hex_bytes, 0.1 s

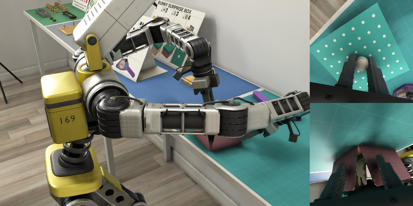R 260 670 1021, -71 64 30, -39 0 -92, 51. L 155 597 1070, 20 97 -11, 38 3 92, 20. Base. Camera 713, -3 47 88, 100 5 0

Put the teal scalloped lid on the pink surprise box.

7F780180A80080080087D7E47F78057F78157F4E30800800800
